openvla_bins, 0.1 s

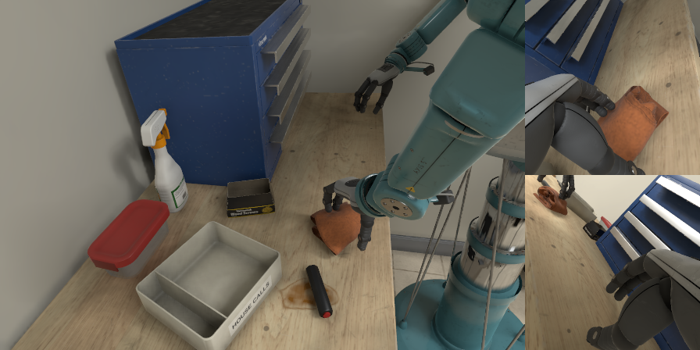R 315 -196 1014, -24 89 38, -81 2 -58, 51, tips 15 14 124, 21 79 125, 4 79 125. L 161 92 653, -1 75 66, 37 62 -69, 85, tips 15 3 125, 21 -97 126, 5 -97 125. Base. Camera 512, -9 -81 -57

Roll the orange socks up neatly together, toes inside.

128 128 128 128 128 128 134 128 128 128 128 128 128 128 128 128 128 124 125 128 128 128 226 128 128 128 128 128 128 128 128 128 128 128 128
